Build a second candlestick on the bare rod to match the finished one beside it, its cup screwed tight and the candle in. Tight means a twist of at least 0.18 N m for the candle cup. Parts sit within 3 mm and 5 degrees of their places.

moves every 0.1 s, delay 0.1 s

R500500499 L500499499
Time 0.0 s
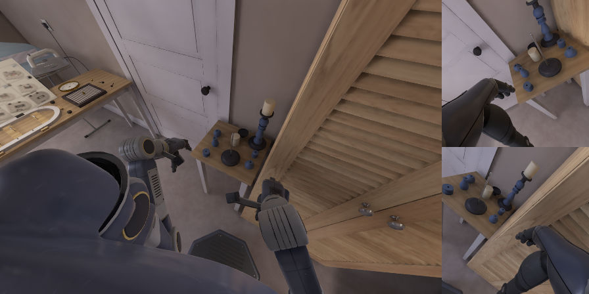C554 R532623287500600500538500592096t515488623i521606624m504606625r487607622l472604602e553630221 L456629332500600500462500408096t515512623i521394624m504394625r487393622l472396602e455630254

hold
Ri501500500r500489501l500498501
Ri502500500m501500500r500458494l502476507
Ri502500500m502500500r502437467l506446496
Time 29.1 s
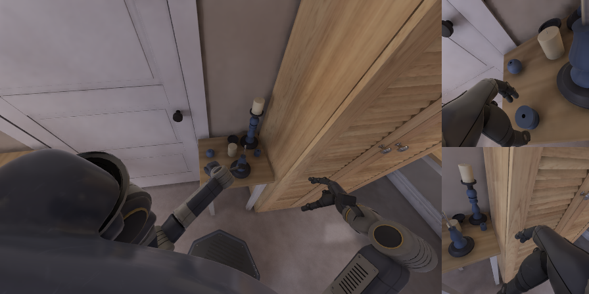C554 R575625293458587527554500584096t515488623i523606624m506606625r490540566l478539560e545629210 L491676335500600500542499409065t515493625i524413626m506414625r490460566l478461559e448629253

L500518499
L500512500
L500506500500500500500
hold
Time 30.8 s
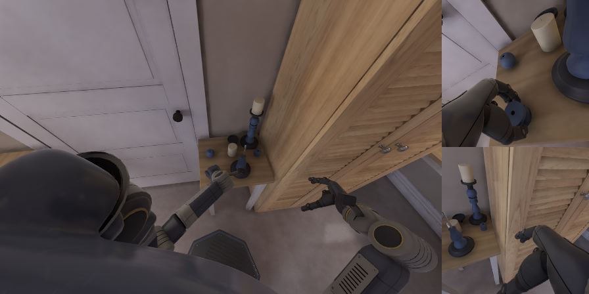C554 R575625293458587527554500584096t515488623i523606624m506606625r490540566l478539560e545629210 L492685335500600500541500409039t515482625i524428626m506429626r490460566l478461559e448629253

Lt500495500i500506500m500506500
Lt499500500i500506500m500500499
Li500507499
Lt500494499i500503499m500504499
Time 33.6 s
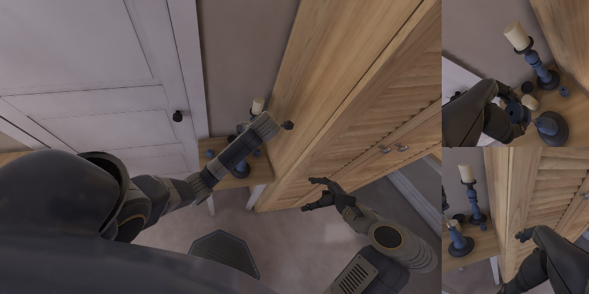C554 R575625293458587527554500584096t515488623i523606624m506606625r490540566l478539560e545629209 L527624352500600500517500401028t515477624i524436625m506433625r490458556l478458551e476619294

hold
hold
L500499499502500504500
L500499499504500507500
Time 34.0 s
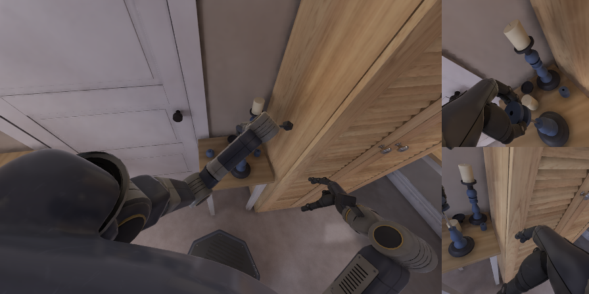C554 R575625293458587527554500584096t515488623i523606624m506606625r490540566l478539560e545629209 L527625352499600501517501401028t515477624i524436625m506433625r490458556l478458551e476619294

L499501499504500507500m500510496r500499499
L498503499503500505500
L498505499
L499506499
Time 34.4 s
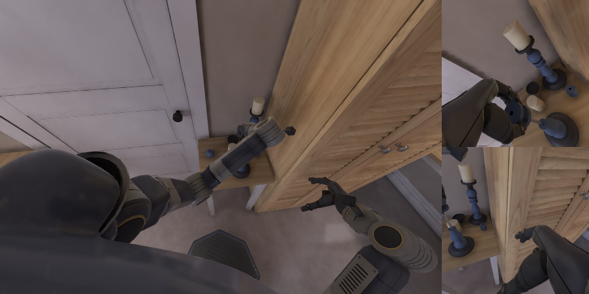C554 R575625293458587527554500584096t515488623i523606624m506606625r490540566l478539560e545629209 L527626352490599506516507402028t515477624i524436625m506433625r490457556l478458551e477619294

L499506499
L499506499
L499504499
hold
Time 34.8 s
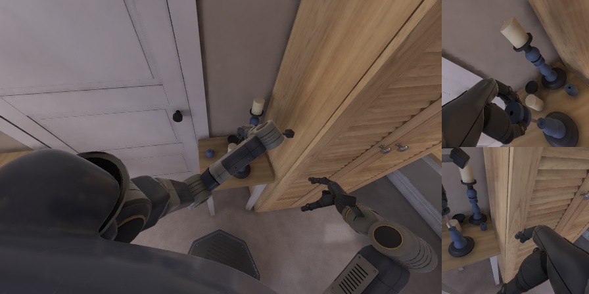C554 R575625293458587527554500584096t515488623i523606624m506606625r490540566l478539560e545629209 L527628352490599506516507402028t515477624i524436625m506433625r490457556l478458551e476620293

hold
L498509500
L498519501
L498529500
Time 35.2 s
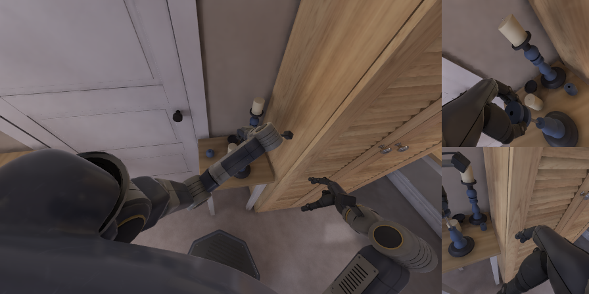C554 R575625293458587527554500584096t515488623i523606624m506606625r490540566l478539560e545629209 L526630352490599506516507402028t515477624i524436625m506433625r490457556l478458551e475620292

L498534500
L499533499
L499527499
L500519499
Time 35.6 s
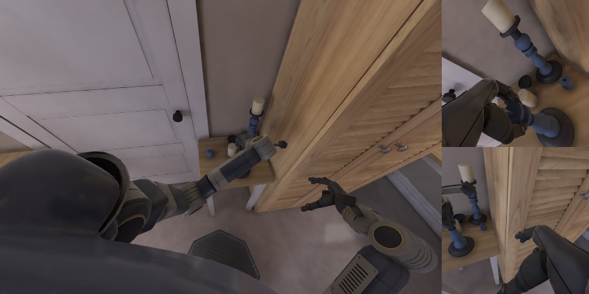C554 R575625293458587527554500584096t515488623i523606624m506606625r490540566l478539560e545629209 L526645352490599505516507402028t516477624i524436625m506434625r490457556l478458551e471623288

L500511500
L500504499
L499501499
hold
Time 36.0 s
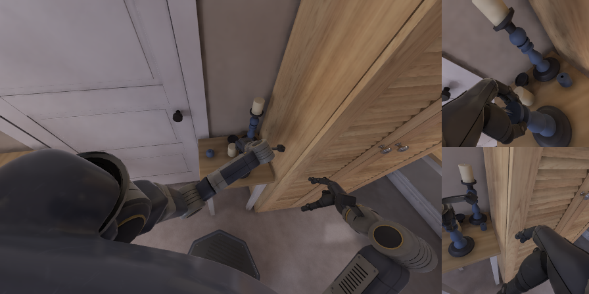C554 R575625293458587527554500584096t515488623i523606624m506606625r490540566l478539560e545629209 L527650352490599506516507402028t516477624i524436625m506434625r490457556l478458551e470624286

hold
Lt500492498i499503499m500505498
Lt499500500i500501500m500501500
Lt500501500i500498500m500498500
Lt500502500i500497500m500497500
Lt500503500i500496500m500496500
Lt500508500i500488500m500490500r500501502l500501501
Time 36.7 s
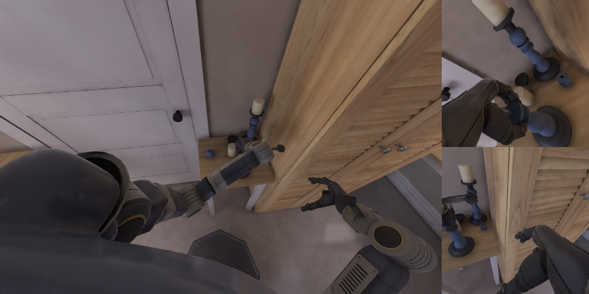C554 R575625293458587527554500584096t515488623i523606624m506606625r490540566l478539560e545629209 L527650352490599506516507402032t515480624i524434625m506432625r490457556l478458551e470624286

Lt500515500i500483500m500485500r500502506l500500503
Lt500511500r500501505l500501504
Lt500504500m500493500r500501503l501503504
Lr500500502l501502504
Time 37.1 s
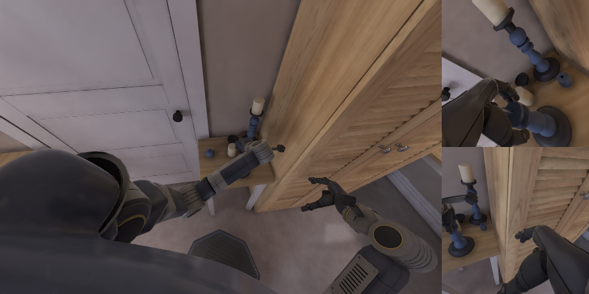C554 R575625293458587527554500584096t515488623i523606624m506606625r490540566l478539560e545629209 L527650352490599506516507402059t515492624i524418625m506418625r490459560l478459554e470624286

Lr500500502l501501504
Lr500500502
L499492500r500500502
L498480500r500500502l500500501
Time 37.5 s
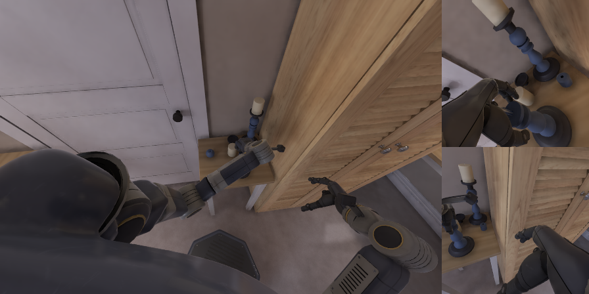C554 R575625293458587527554500584096t515488623i523606624m506606625r490540566l478539560e545629209 L527650352490599506516507402061t515491624i524416625m506416625r490459563l479461559e470624286

L487477500500500497500r500500502
L470485500500501492500
L457497502500501488500
L454508507501501486500
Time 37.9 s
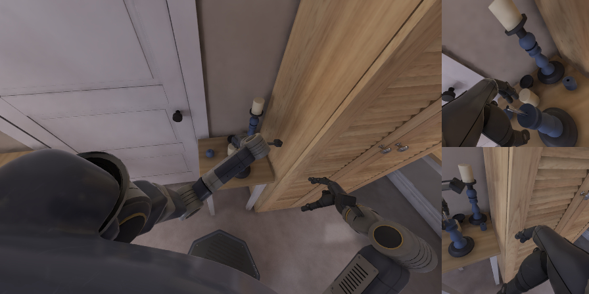C554 R575625293458587527554500584096t515488623i523606624m506606625r490540566l478539560e544629209 L520642353496600506516506401061t515491624i524416625m506416625r490459565l479461560e466625284

L455517511501501485500
L457521514501501485500
L460524517501500487500
L463527520501499488500
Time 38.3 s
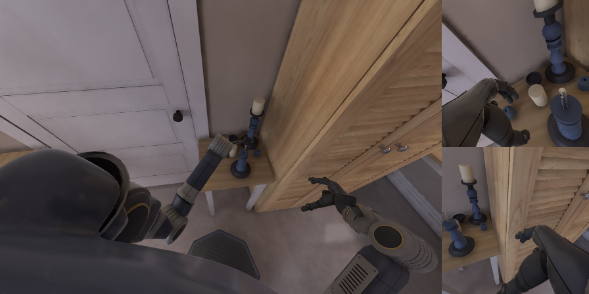C554 R575625293458587527554500584096t515488623i523606624m506606625r490540566l478539560e545629209 L502649357518598506515504401061t515491624i524416625m506416625r490459566l479461560e455630268

L464529521501499488500
L464530521501499488500
L464530521501499488500
L465529521501500489500
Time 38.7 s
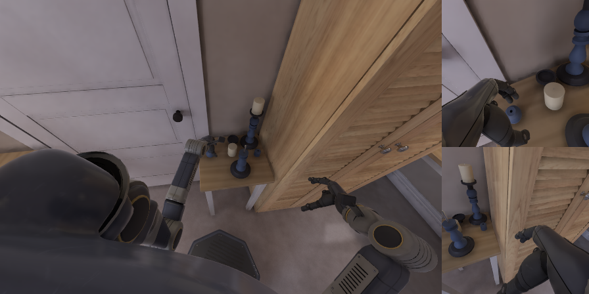C554 R575625293458587527554500584096t515488623i523606624m506606625r490540566l478539560e545629209 L489659365533594507517502401061t515491624i524416625m506416625r490459566l479461560e454630262

L471524518501500491500
L479518513501500494500
L488511508500501496500
L495504503
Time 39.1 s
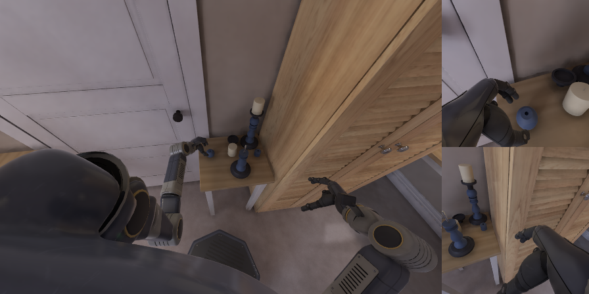C554 R575625293458587527554500584096t515488623i523606624m506606625r490540566l478539560e545629209 L475672374548587508517500401061t515491624i524416625m506416625r490459566l479461560e455630266

hold
hold
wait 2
L501500499
hold
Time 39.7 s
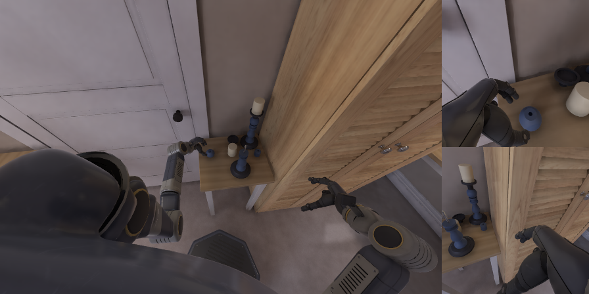C554 R575625293458587527554500584096t515488623i523606624m506606625r490540566l478539560e545629209 L474673375549587508516500401061t515491624i524416625m506416625r490459566l479461560e454630267

hold
hold
L505507501t500505500i500494500m500494500
L510515502
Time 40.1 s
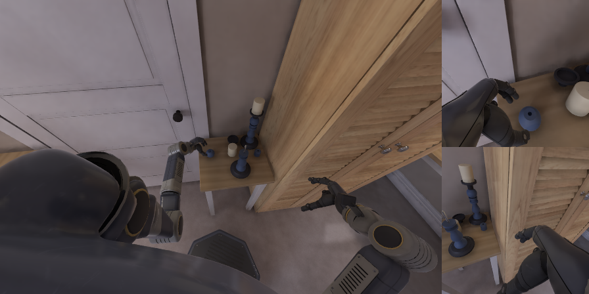C554 R575625293458587527554500584096t515488623i523606624m506606625r490540566l478539560e545629209 L474673376549587508516500401061t515491624i524416625m506416625r490459566l479461560e454630267

L512519501
L511519501t500502500
L509515500
L506510500
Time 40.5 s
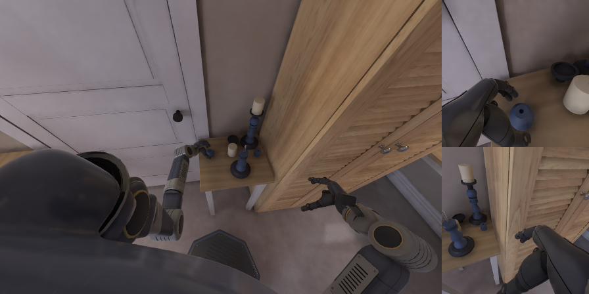C554 R575625293458587527554500584096t515488623i523606624m506606625r490540566l478539560e545629209 L479682376549587508516499401071t515496624i524410625m506410625r490459566l479461560e455630269

L503505500
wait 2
L500499499
hold
Lt500494500i500506500m500505500
L501500498
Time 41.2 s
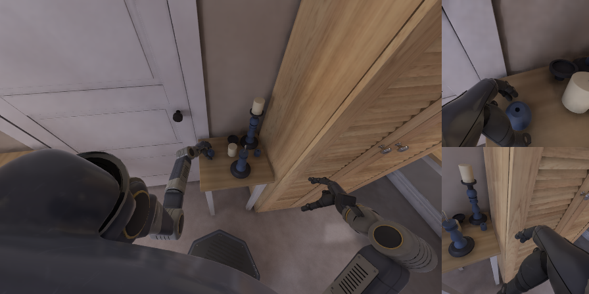C554 R575625293458587527554500584096t515488623i523606624m506606625r490540566l478539560e545629209 L480683377549587508516500401072t515497624i524410625m506410625r490459566l479461560e455629269

Lt500494500i500506500m500505500
Lt500495500i500505500m500505500
Lt500495500i500505500m500505500
Lt500496500i500505500m500505500
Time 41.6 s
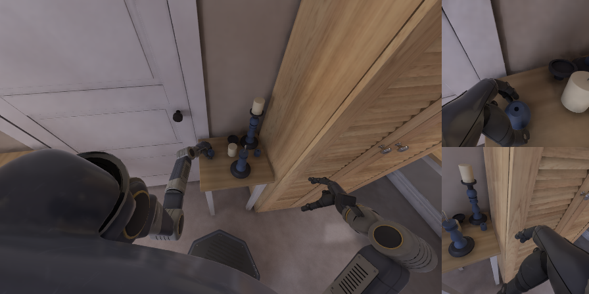C554 R575625293458587527554500584096t515488623i523606624m506606625r490540566l478539560e545629209 L481684376549587508516500401058t515490624i524417625m506416625r490459566l479461560e455630269

Lt500496500i500505500m501505500
Lt500496500i500505500m501504500
Lt500501500i500505500m500504500
L500500499t500501500i500499500m500504500
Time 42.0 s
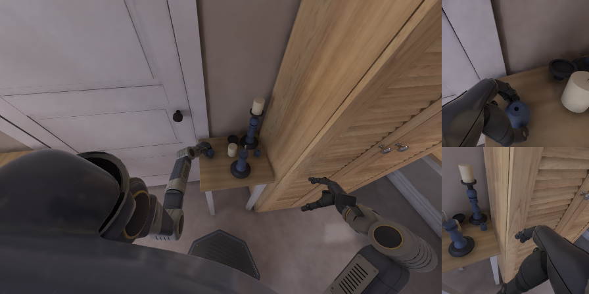C554 R575625293458587527554500584096t515488623i523606624m506606625r490540566l478539560e545629209 L481684376549587508516500401049t515486624i524423625m507422625r490459566l479461560e455630269

Lt500495500i500501500m500501500
Lt501487499i499504500m500502500r500500498l500500498
Lt501480498i499508499m500505499r500500497l501500497
Lt501482497i499509498m500507498
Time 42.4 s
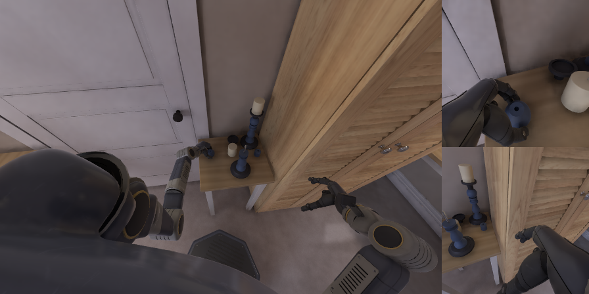C554 R575625293458587527554500584096t515488623i523606624m506606625r490540566l478539560e545629209 L481684376549587508516500401047t515485624i524423626m506423625r490459564l479461559e455630269

Lt500482497i499511498m500509498r500500497l501499497
Lr500500497
Ll500500498
Lr500499497l500500498
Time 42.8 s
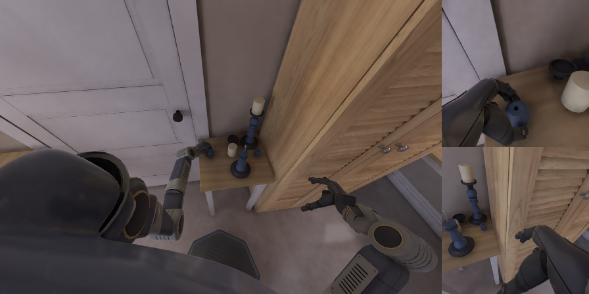C554 R575625293458587527554500584096t515488623i523606624m506606625r490540566l478539560e545629209 L481684376549587508516500401045t515484624i524424625m507424625r490459560l479460555e455630269

hold
L499499499t501482497r500499497l500499498
hold
hold
Lr500499498l500499499
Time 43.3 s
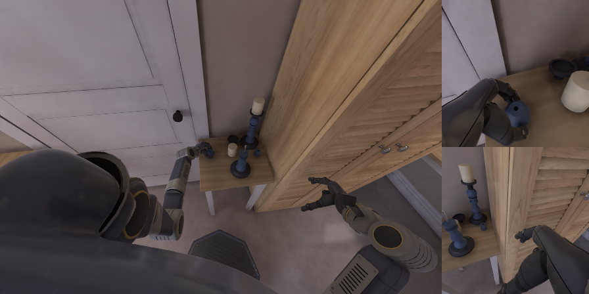C554 R575625293458587527554500584096t515488623i523606624m506606625r490540566l478539560e545629209 L481684376549587508516500401045t515484624i524424625m507424625r490459558l479460553e455630269

hold
L499498500
L500490500
L502478499
L508465495
L514455490
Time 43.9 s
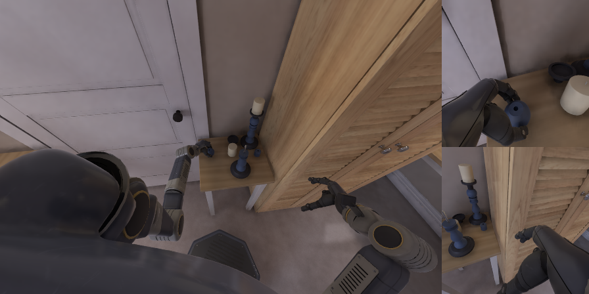C554 R575625293458587527554500584096t515488623i523606624m506606625r490540566l478539560e545629209 L481681376549587508516500401045t515484624i524424625m507424625r490458556l478459551e455630268

L519451487
L523452485
L525454484
L526454483
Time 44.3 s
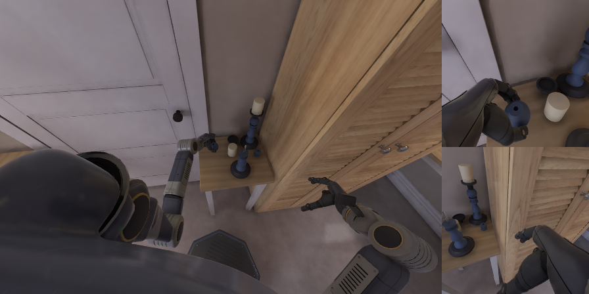C554 R575625293458587527554500584096t515488623i523606624m506606625r490540566l478539560e545629209 L489659372549587508517500401045t515484624i524424625m507424625r490458556l478459551e455630265

L528455483
L530456482
L531458479
L533459478
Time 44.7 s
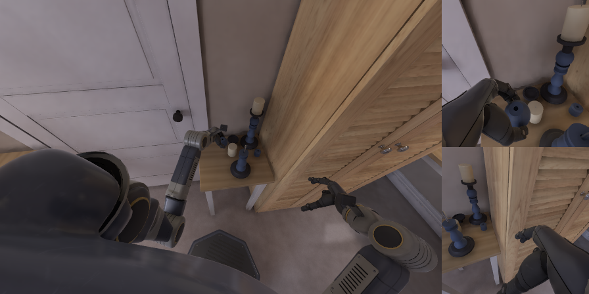C554 R575625293458587527554500584096t515488623i523606624m506606625r490540566l478539560e545629209 L501640364549587508517500401045t515484624i524424625m507424625r490458556l478459551e455630267

L536462480
L539466482500500500500
L538478483
L533490485e508497514
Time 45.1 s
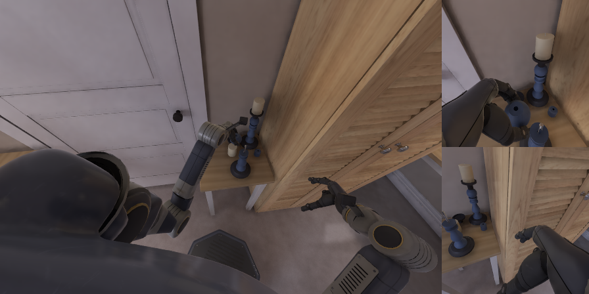C554 R575625293458587527554500584096t515488623i523606624m506606625r490540566l478539560e545629209 L517623356549587508517500401045t515484624i524424625m507424625r490458556l478459551e459628275

L520500491
L506505496
L500505498
hold
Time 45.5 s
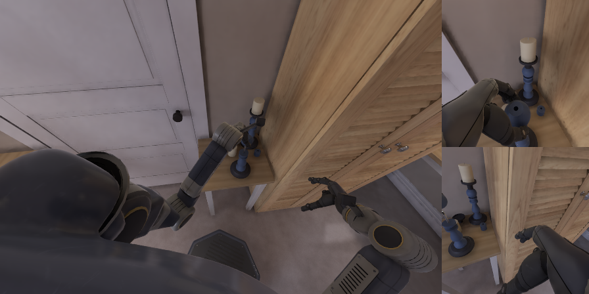C554 R575625293458587527554500584096t515488623i523606624m506606625r490540566l478539560e545629209 L526622352549587508517500401045t515484624i524424625m507424625r490458556l478459551e461628278

hold
hold
L499501499500500501500
L498504498499500502500
L498506498499500502500
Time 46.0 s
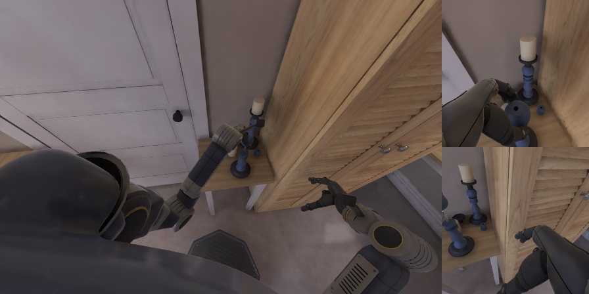C554 R575625293458587527554500584096t515488623i523606624m506606625r490540566l478539560e545629209 L526623352549587508517500401045t515484624i524424625m507424625r490458556l478459551e461628278

L499506499
L499507500
L499507500
L499505499
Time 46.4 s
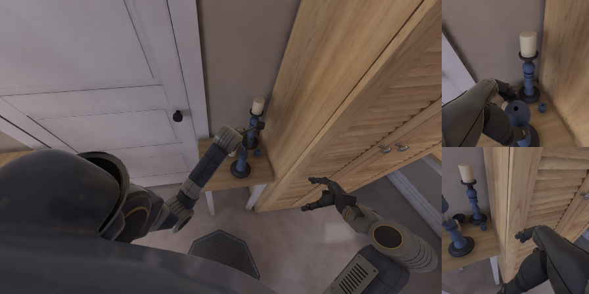C554 R575625293458587527554500584096t515488623i523606624m506606625r490540566l478539560e545629209 L526626352547588507517499401045t515484624i524424625m507424625r490458556l478459551e460628277

hold
hold
hold
L500509499
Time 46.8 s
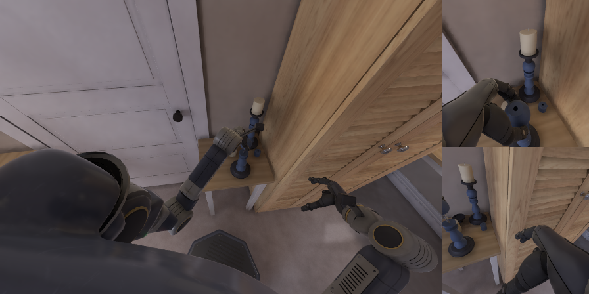C554 R575625293458587527554500584096t515488623i523606624m506606625r490540566l478539560e545629209 L525628352547588507517499401045t515484624i524424625m507424625r490458556l478459551e460628276

L500519499
L499524499
L498524499
L498519499
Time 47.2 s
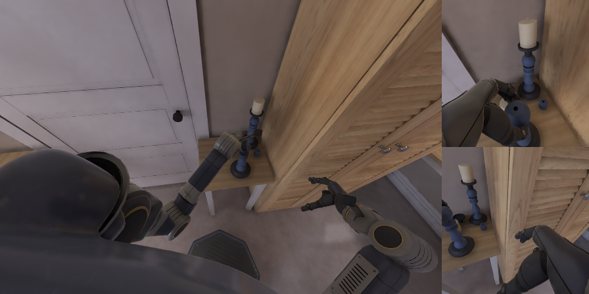C554 R575625293458587527554500584096t515488623i523606624m506606625r490540566l478539560e545629209 L526636352547588507517499401045t515484624i524424625m507424625r490458556l478459551e458629272

L499511498
L499505498
hold
hold
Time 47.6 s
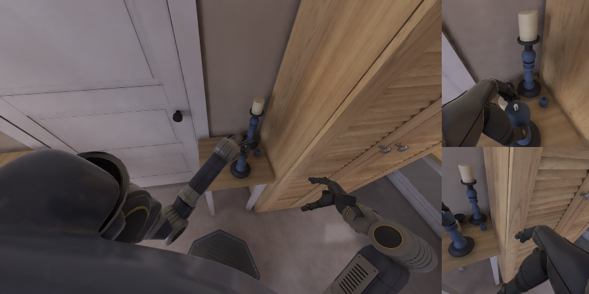C554 R575625293458587527554500584096t515488623i523606624m506606625r490540566l478539560e545629209 L525640352547588508517500401045t515484624i524424625m507424625r490458556l478459551e456629269

Lt500491499i499505500m500505499
Lt499500500i499500500m500501500
Lt500502500i500499500m500498500
Lt500503500i500498500m500497500
Lt500503500i500497500m500496500
Lt500507500i500492500m500493500r500501502l500501502
Lt500514500i500483500m500486500r500503503l500501504
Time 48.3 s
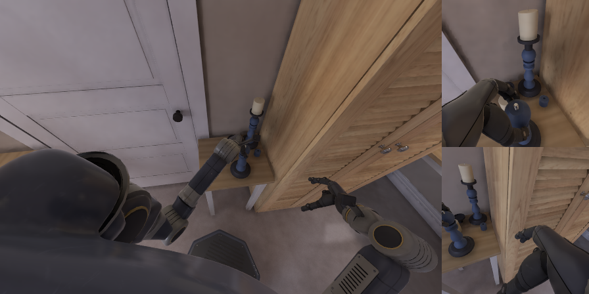C554 R575625293458587527554500584096t515488623i523606624m506606625r490540566l478539560e545629209 L525640351547588507517499401052t516487625i524421626m507420625r490458556l478459551e456630269

Lt500517500i500482500m500482500r500501506l500501503
Lr500501504l501502503
Lr500500503l501502503
Lr500500502
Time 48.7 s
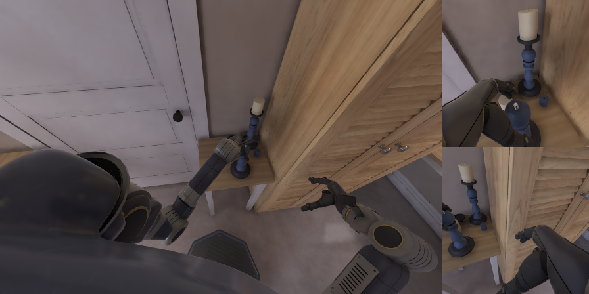C554 R575625293458587527554500584096t515488623i523606624m506606625r490540566l478539560e545629209 L525640351547588507517499401088t515504625i524401626m507402625r490460561l478460555e456629269

Lr500500502l500500502
L495501500500503501500r500500502
L488506500500507504500r500500502l500500501
L481510502500510506500r500500502l500500501
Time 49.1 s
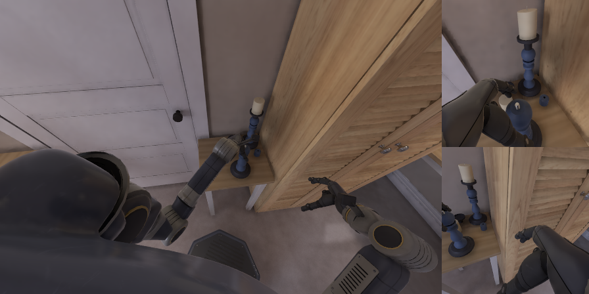C554 R575625293458587527554500584096t515488623i523606624m506606625r490540566l478539560e545629209 L524641351546589506513499401090t515506625i524400626m507400625r490460564l479461558e456630269

L478513506500513507500l500500501
L481514512500515508500
L486513518501516508500
L490512524501516507500
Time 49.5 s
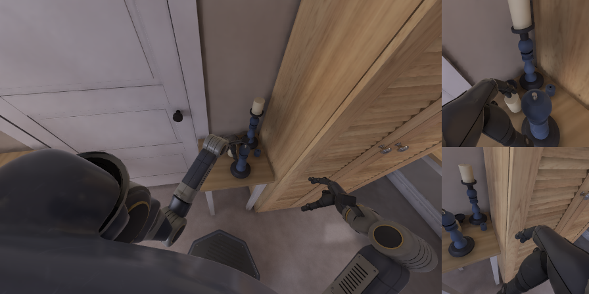C554 R575625293458587527554500584096t515488623i523606624m506606625r490540566l478539560e545629210 L516647355536593497493500400090t515506625i524400626m507400625r490460566l479461559e455630268

L492511528501516507500
L495511533502516507500
L498514537503515507500
L501515539504515507500
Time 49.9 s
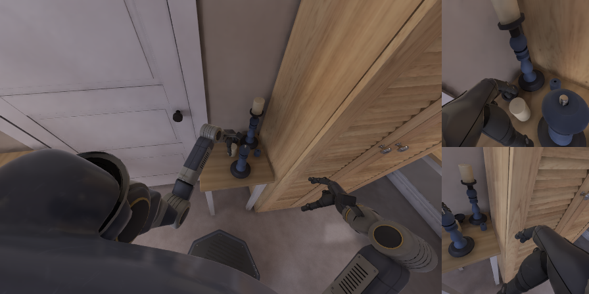C554 R575625293458587527554500584096t515488623i523606624m506606625r490540566l478539560e545629209 L512653368524597491469499405090t515506625i524400626m507400625r490460566l479461559e458628279

L504513539504515508500
L505512539505515508500
L505513539505515507500
L506515536506515506500
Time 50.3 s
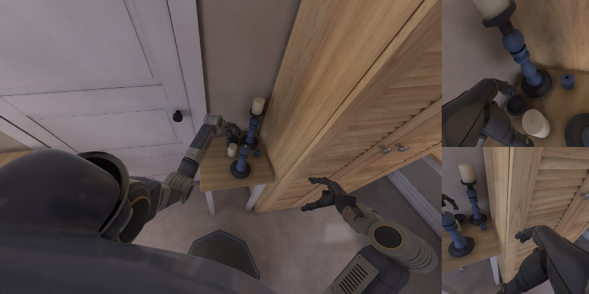C554 R575625293458587527554500584096t515488623i523606624m506606625r490540566l478539560e545629209 L513659384513599492450499413090t515506625i524400626m507400625r490460566l479461559e460621296

L507515532506515506500
L507514525506513506500
L505511517505510504500
L503508509503506502500
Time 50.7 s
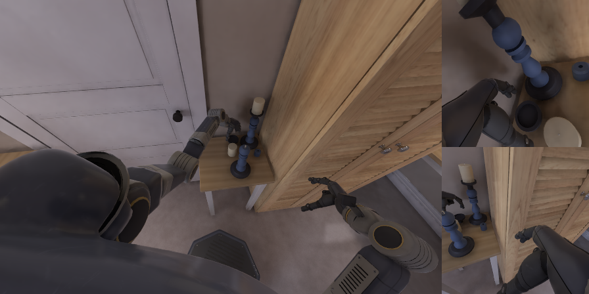C554 R575625293458587527554500584096t515488623i523606624m506606625r490540566l478539560e545629209 L516666399501600498431500427090t515506625i524400626m507400625r490460566l479461559e464610311

hold
L500500499501501500500
hold
L500499499
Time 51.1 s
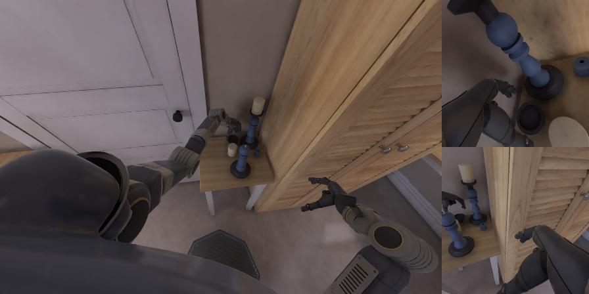C554 R575625293458587527554500584096t515488623i523606624m506606625r490540566l478539560e545629209 L516668401500600500428500430090t515506625i524400626m507400625r490460566l479461559e466607314

L500504499
L501512499
L501518499
L502520499
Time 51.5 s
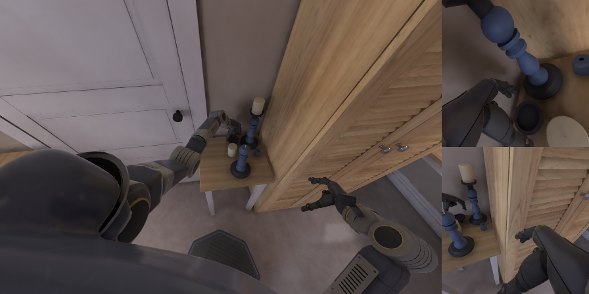C554 R575625293458587527554500584096t515488623i523606624m506606625r490540566l478539560e545629209 L516671401500600500428500430090t515506625i524400626m507400625r490460566l479461559e466607314

L502519498
L501514498
L500508498
hold
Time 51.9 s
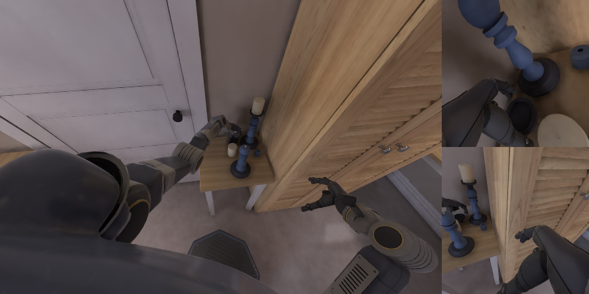C554 R575625293458587527554500584096t515488623i523606624m506606625r490540566l478539560e545629209 L517679401500600500429500430090t515506625i524400626m507400625r490460566l479461559e469604316

hold
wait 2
L499500498t500495500i500504500m500505500
L499501497
L499501497i500504500m500505500
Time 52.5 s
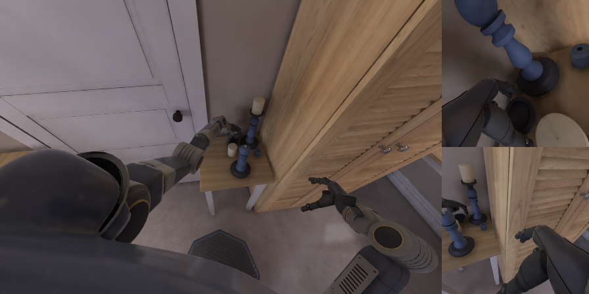C554 R575625293458587527554500584096t515488623i523606624m506606625r490540566l478539560e545629209 L517679401500600500428500430088t516505625i524402626m507401625r490460566l479461559e469604316

Lt499496500i500504500m500505500
Lt499496500i500504500m500505500
Lt500496500i500504500m500505500
Lt500496500i500504500m500505500
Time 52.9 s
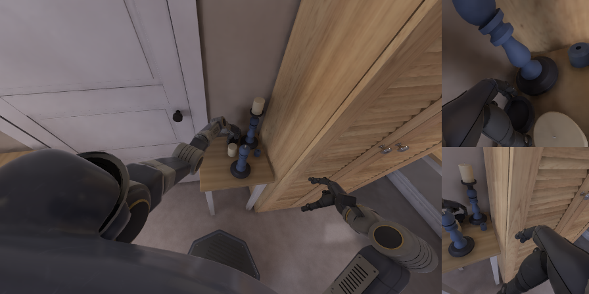C554 R575625293458587527554500584096t515488623i523606624m506606625r490540566l478539560e545629209 L517680400500600500428500430076t515499625i524407626m507408625r490460566l479461559e469605316

Lt500496500i500504500m500505500
Lt500501500i500504500m500505500
Li500504500m499500500
Li500504500
Li500504500m500499500
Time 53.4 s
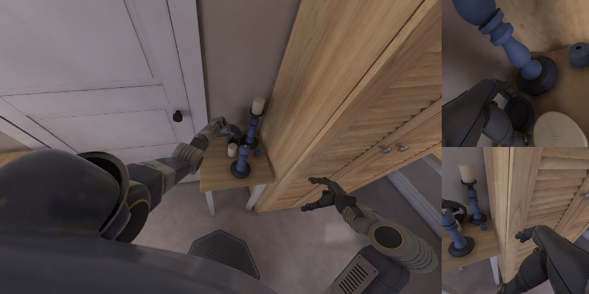C554 R575625293458587527554500584096t515488623i523606624m506606625r490540566l478539560e545629209 L517680400500600500428500430069t515498625i524413626m506413625r490460566l479461559e469604316

Lt500497500i500501500m500502500
Lt500490500i499503500m500506499r500500498l500499499
Lt501483500i499507500m500509499r500500497l501500497
Lt501483500i499508500l501499497
